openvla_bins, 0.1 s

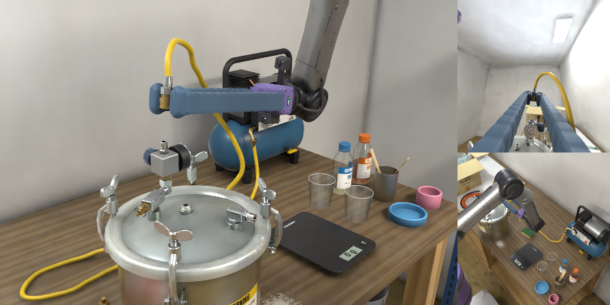R -88 -83 758, -63 10 -77, -78 -18 60, 21. Camera 642, 0 -92 -39

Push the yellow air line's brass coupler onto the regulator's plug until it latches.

128 137 132 128 128 128 15
